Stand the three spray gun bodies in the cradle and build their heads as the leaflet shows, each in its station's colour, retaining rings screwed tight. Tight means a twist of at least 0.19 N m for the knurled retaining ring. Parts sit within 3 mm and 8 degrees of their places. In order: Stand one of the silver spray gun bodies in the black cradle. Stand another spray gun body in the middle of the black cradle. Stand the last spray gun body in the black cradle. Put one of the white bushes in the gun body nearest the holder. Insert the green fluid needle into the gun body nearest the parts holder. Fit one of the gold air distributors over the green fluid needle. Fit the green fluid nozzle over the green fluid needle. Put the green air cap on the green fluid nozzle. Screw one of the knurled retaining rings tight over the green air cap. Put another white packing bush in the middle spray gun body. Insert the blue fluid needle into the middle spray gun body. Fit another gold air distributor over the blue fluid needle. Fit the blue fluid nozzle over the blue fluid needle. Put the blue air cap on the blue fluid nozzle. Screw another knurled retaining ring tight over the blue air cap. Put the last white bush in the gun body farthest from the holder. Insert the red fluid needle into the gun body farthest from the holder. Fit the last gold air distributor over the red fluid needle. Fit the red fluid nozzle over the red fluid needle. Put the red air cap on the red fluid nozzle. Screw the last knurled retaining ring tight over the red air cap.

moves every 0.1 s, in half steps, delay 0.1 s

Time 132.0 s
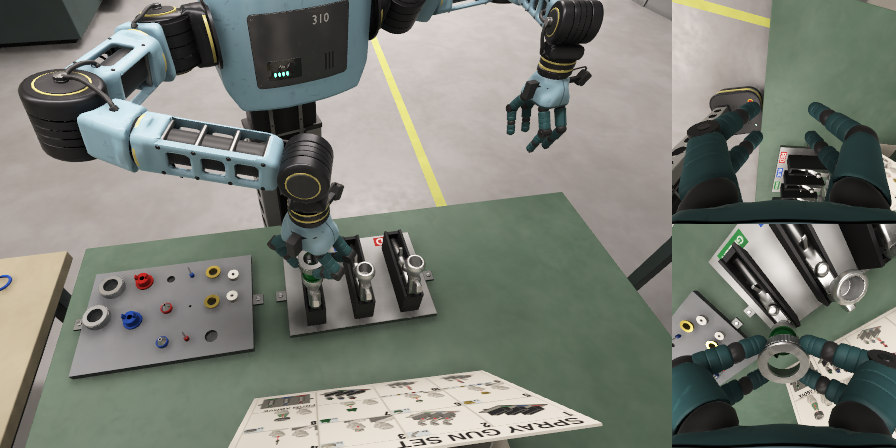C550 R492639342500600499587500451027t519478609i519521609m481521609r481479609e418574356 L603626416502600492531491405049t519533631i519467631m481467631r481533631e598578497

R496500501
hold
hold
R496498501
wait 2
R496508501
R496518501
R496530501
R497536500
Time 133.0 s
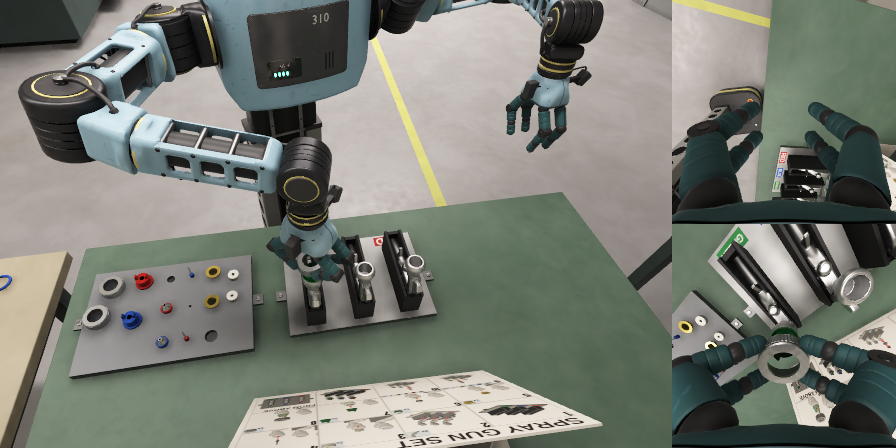C550 R492641342500600500587500451027t519478609i519521609m481521609r481479609e417575356 L603626416502600492531491405049t519533631i519467631m481467631r481533631e598578497

R497534500
R497528503
R497522503
R497516503500506500500
R499510501500544500500
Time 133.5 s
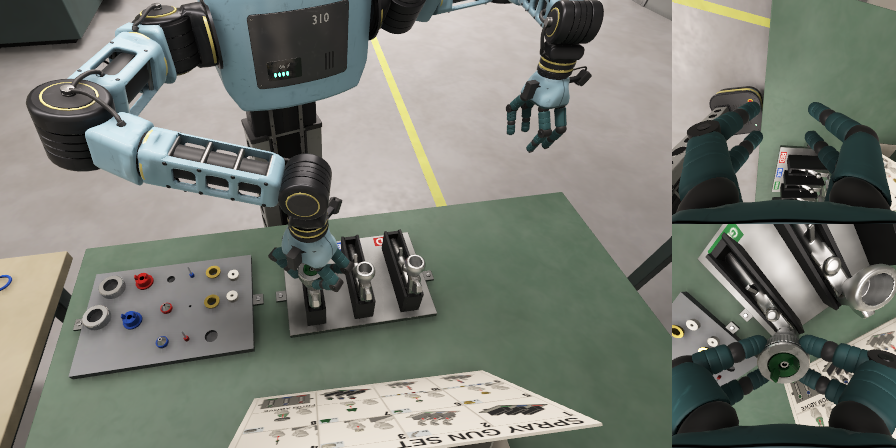C550 R492648342500600500587500451027t519478609i519521609m481521609r481479609e418578356 L603626416502600492531491405049t519533631i519467631m481467631r481533631e598578497

R499504501501588499500
R499502501499620499500
R496500501499630499500e500496500
R496500501500632500500
R496500501500634500500
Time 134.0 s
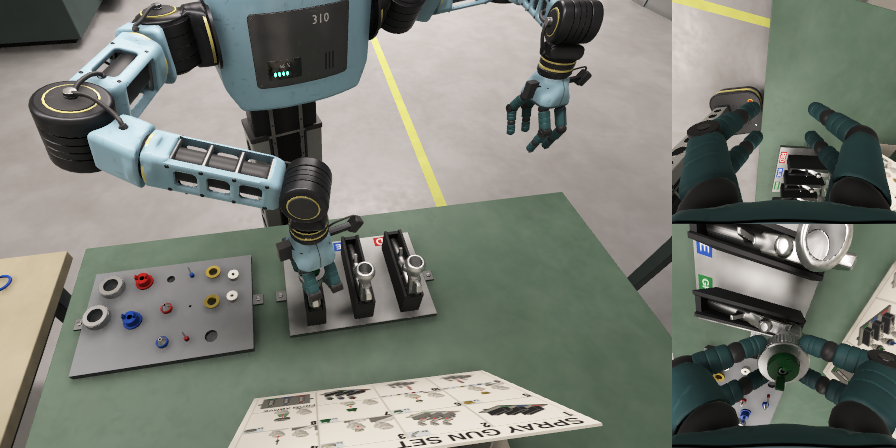C550 R492649342500600500534500406027t519478609i519521609m481521609r481479609e418578356 L603626416502600492531491405049t519533631i519467631m481467631r481533631e598578497

R497500500500634500500
R497500500500634500500m500492496e503494500
R497500500499634499500
R497500500500634500500
R497500500500634500500
